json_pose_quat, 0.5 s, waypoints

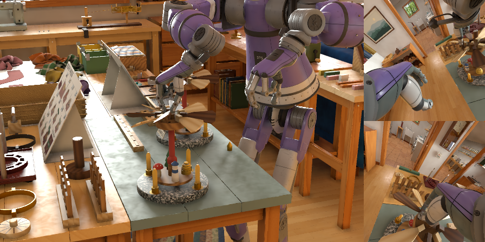R 580 47 270, 7 0 -100, 55 -84 4, 0, tips 18 36 124, 17 57 125, 7 45 63, -10 43 56. L 517 324 327, 1 -2 -100, -94 34 -2, 44, tips 15 -17 124, 23 -76 125, 7 -76 125, -10 -40 66. Base. Camera 1581 1000 701, -70 -63 -32, -67 75 -2
{"right": {"position": [0.580, 0.047, 0.270], "rotation": [0.009, 0.957, 0.287, 0.033], "gripper": 0.000, "thumb": [0.018, 0.036, 0.124], "index": [0.017, 0.057, 0.125], "middle": [0.007, 0.045, 0.063], "ring": [-0.010, 0.043, 0.056]}, "left": {"position": [0.517, 0.324, 0.327], "rotation": [0.002, -0.574, 0.818, -0.010], "gripper": 0.044, "thumb": [0.015, -0.017, 0.124], "index": [0.023, -0.076, 0.125], "middle": [0.007, -0.076, 0.125], "ring": [-0.010, -0.040, 0.066]}, "base": [0.000, 0.000, 0.000]}

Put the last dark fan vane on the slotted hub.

{"right": {"position": [0.577, 0.045, 0.268], "rotation": [0.015, 0.944, 0.331, 0.016], "thumb": [0.021, 0.062, 0.112], "index": [0.021, 0.031, 0.113], "middle": [0.007, 0.045, 0.062]}, "left": {"ring": [-0.010, -0.040, 0.065]}}
